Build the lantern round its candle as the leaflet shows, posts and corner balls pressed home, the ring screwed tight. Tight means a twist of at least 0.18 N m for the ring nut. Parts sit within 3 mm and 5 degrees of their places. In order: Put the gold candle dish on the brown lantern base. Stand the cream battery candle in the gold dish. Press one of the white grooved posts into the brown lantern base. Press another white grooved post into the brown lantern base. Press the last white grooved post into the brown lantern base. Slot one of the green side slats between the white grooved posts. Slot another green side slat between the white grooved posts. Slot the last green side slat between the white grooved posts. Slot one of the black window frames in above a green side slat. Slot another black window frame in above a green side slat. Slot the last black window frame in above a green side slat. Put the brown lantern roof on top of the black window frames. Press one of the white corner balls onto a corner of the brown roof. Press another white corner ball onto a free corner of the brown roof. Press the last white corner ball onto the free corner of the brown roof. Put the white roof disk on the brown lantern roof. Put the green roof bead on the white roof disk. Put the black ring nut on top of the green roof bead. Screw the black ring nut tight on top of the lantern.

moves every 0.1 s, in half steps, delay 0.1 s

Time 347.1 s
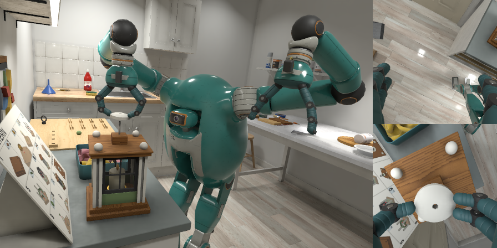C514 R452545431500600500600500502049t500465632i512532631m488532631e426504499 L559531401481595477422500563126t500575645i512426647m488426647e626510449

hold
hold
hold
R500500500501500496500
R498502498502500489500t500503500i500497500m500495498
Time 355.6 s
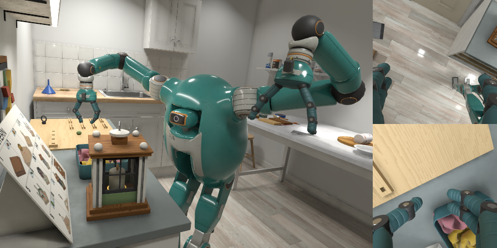C514 R383581545502600500600498507036t500473646i512526647m488526647e410507612 L559531401481595477422500563126t500575645i512426647m488426647e626510449

R442538595
R444538595500500502500
R444538597
R442536595500498502500
R445534593
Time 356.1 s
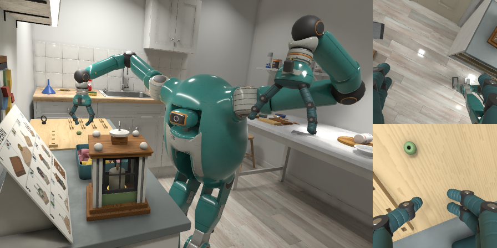C514 R367591571502600500600498507036t500473646i512526647m488526647e417505618 L559531401481595477422500563126t500575645i512426647m488426647e626510449

R448534586501498504500e503506505
R459536568
R470536545
R486530521
R497524507
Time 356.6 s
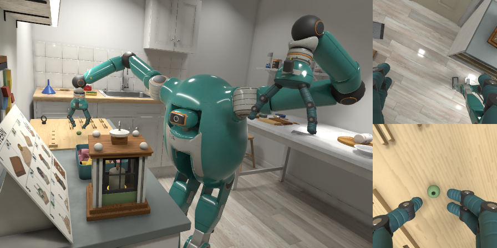C514 R358601587500600500600500508036t500473646i512526647m488526647e416506618 L559531401481595477422500563126t500575645i512426647m488426647e626510449

hold
R500504498
R500500498
hold
R500500500
R498504498
R497512496
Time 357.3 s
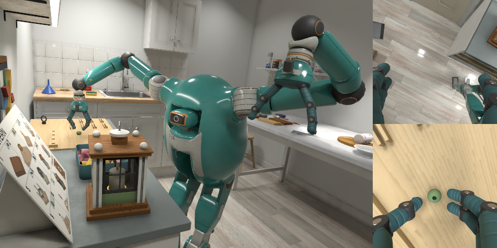C514 R358602587500600500600500508036t500473646i512526647m488526647e415507617 L559531401481595477422500563126t500575645i512426647m488426647e626510449

R497520496
R495526497
R498524498
R500516500
R500506500
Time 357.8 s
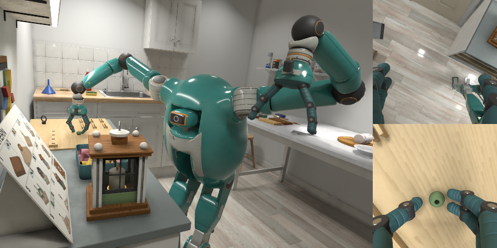C514 R357608587500600500600500508036t500473646i512526647m488526647e412508615 L559531401481595477422500563126t500575645i512426647m488426647e626510449

hold
hold
Rt500506500i500495500m500495500
hold
Ri500495500m500495500
Rt500506500i500495500m500495500
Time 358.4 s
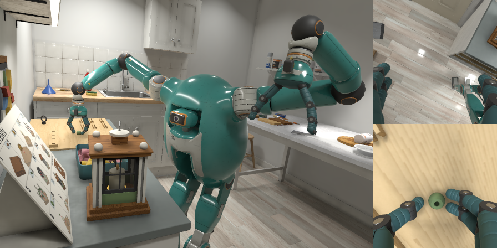C514 R357608586500600500600500508028t500477646i512522647m488522647e412508615 L559531401481595477422500563126t500575645i512426647m488426647e626510449

Rt500505500i500495500m500495500
Rt500505500i500495500m500495500
Rt500506500i500495500m500495500
Rt500502499i500499499m500498499
Rt500505497i500497498m500496498
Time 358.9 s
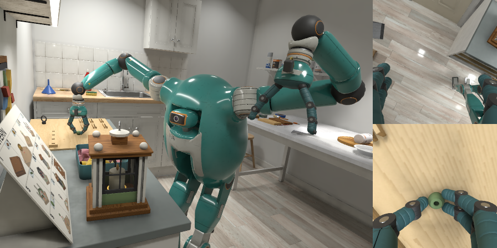C514 R357608586500600500600500508018t500482646i512518647m488517647e412508615 L559531401481595477422500563126t500575645i512426647m488426647e626510449

Rt500508496i500494497m500494497
Rt500509496
Rm500494498
Rt500508497
hold
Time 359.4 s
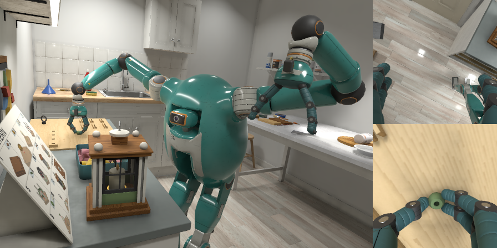C514 R357608586500600500600500508017t500483645i512517646m488517646e412508615 L559531401481595477422500563126t500575645i512426647m488426647e626510449

R500496500
R500486500
R501470496
R507454486
R520450467
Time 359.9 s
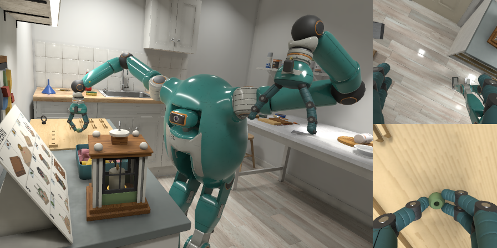C514 R358602585500600500600500508017t500483645i512517646m488517646e414507617 L559531401481595477422500563126t500575645i512426647m488426647e626510449

R535454442
R549458421e507498507
R556460411e503502504
R559462407e493504495
R559464408
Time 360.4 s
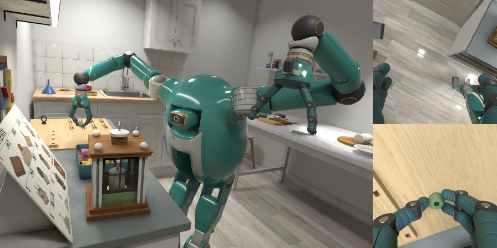C514 R371591564499600500600500508017t500483645i512517646m488517646e416506618 L559531401481596477422500563126t500575645i512426647m488426647e626510449

R557460407
R555462409
R557462407
R556462405
R557462407
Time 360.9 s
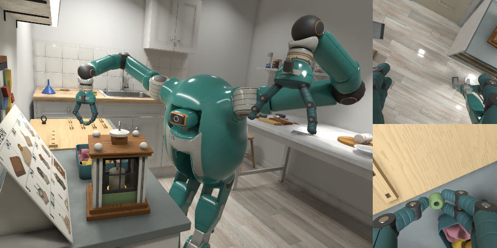C514 R386580539499600500600501508017t500483645i512517646m488517646e407508609 L559531401481595477422500563126t500575645i512426647m488426647e626510449

R557462407
R557464409
R557464409
R557464407e459508406
R554464405e465500397
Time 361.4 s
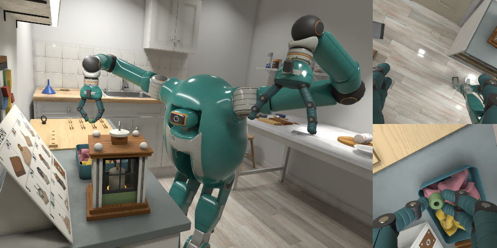C514 R402569514500600500600500508017t500483645i512517646m488517646e394512588 L559531401481595477422500563126t500575645i512426647m488426647e626510449

R554462405e474494393
R557464409e483496393
R557462409
R555462407
R555464407
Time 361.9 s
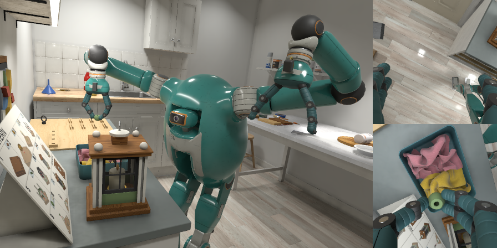C514 R418558486500600501600500508017t500483645i512517646m488517646e390511557 L559531401481595477422500563126t500575645i512426647m488426647e626510449

R556462405
R557462407
R557462409
R557462407
R557462407
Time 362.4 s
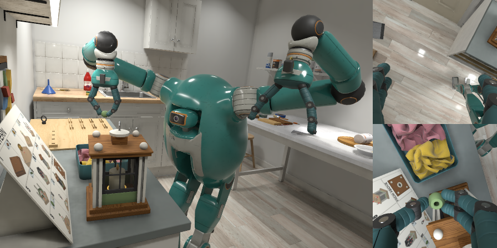C514 R432548462500600501600500508017t500483645i512517646m488517646e400506527 L559531401481595477422500563126t500575645i512426647m488426647e626510449

R557462407
R555462409
R554466414
R551472420
R542484434
